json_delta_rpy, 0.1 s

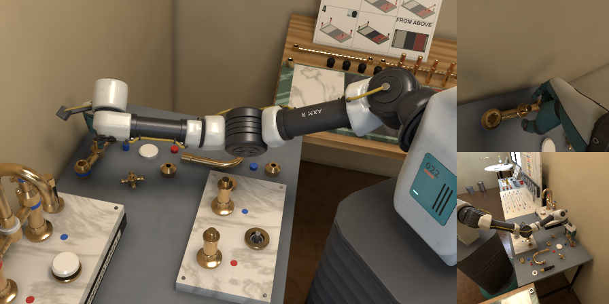R 499 -661 71, 0 0 -100, 6 -100 0, 33, tips 15 13 125, 15 78 125, 6 44 74, -10 40 66, -22 40 59. Base. Camera 701 304 938, -39 -62 -69, -88 46 8

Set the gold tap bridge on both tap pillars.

{"arm": {"position": {"x": -0.4, "y": -0.1, "z": -4.8}, "rotation": {"roll": 0.2, "pitch": 0.0, "yaw": -0.4}, "grip": 0.25, "thumb": {"thumb_x": -0.1, "thumb_y": 1.0, "thumb_z": 0.3}, "index": {"index_x": 0.0, "index_y": -4.1, "index_z": 0.3}}}
